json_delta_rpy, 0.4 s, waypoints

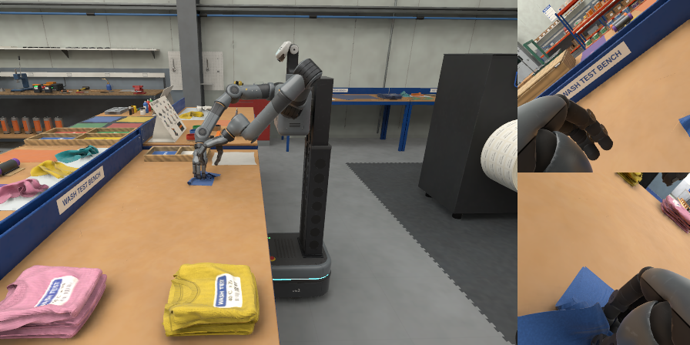R 521 217 18, 0 -1 -100, 8 100 -1, 0, tips 18 44 121, 25 59 125, 6 61 125, -13 54 121. L 461 397 155, 18 2 -98, -98 -10 -18, 41, tips 16 -18 123, 26 -76 125, 6 -76 124, -15 -76 121. Base. Camera 300 1761 606, -4 -94 -35, -100 4 1

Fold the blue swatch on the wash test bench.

{"right": {"position": {"x": 0.8, "y": -3.3, "z": 22.0}, "rotation": {"roll": 0.0, "pitch": 0.0, "yaw": -0.5}, "thumb": {"thumb_x": 3.0, "thumb_y": 23.8, "thumb_z": -12.2}, "index": {"index_x": -2.0, "index_y": -19.2, "index_z": -8.1}, "middle": {"middle_x": 0.0, "middle_y": -10.7, "middle_z": -4.5}, "ring": {"ring_x": -0.1, "ring_y": -0.4, "ring_z": -0.1}}, "left": {"position": {"x": 0.1, "y": 0.0, "z": 0.1}, "rotation": {"roll": 0.0, "pitch": 0.1, "yaw": 0.1}, "thumb": {"thumb_x": 0.1, "thumb_y": 0.3, "thumb_z": 0.0}, "index": {"index_x": -0.3, "index_y": -0.1, "index_z": 0.0}, "middle": {"middle_x": 0.0, "middle_y": -0.1, "middle_z": 0.0}, "ring": {"ring_x": 0.3, "ring_y": -0.1, "ring_z": 0.0}}}
